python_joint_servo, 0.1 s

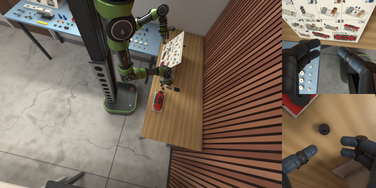R joints -24 0 79 -35 -62 -97, 477 -88 57, 4 15 -99, -72 69 7, 38, tips 0 -28 129, 12 27 131, -12 27 131. L joints 0 -14 142 31 -109 86, 404 187 352, 43 16 -89, -14 -96 -24, 32, tips 0 25 146, 12 -24 147, -12 -24 147. Torso joints 838. Base. Camera 168 -653 1069, 7 40 -91, 99 7 11
right.servo_j([-0.417, -0.003, 1.385, -0.603, -1.081, -1.701])
right.gripper.move(0.038)
right.move_thumb(0.000, -0.028, 0.129)
right.move_index(0.012, 0.027, 0.131)
right.move_middle(-0.012, 0.027, 0.131)
left.servo_j([-0.009, -0.252, 2.486, 0.545, -1.901, 1.505])
left.gripper.move(0.032)
left.move_thumb(0.000, 0.025, 0.146)
left.move_index(0.012, -0.024, 0.147)
left.move_middle(-0.012, -0.024, 0.147)
torso.move(0.838)
base.move(0.000, 0.000, 0.000)

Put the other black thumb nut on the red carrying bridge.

right.servo_j([-0.443, 0.034, 1.304, -0.680, -1.027, -1.854])
right.gripper.move(0.039)
right.move_thumb(0.000, -0.029, 0.129)
left.move_index(0.012, -0.025, 0.146)
left.move_middle(-0.012, -0.025, 0.146)
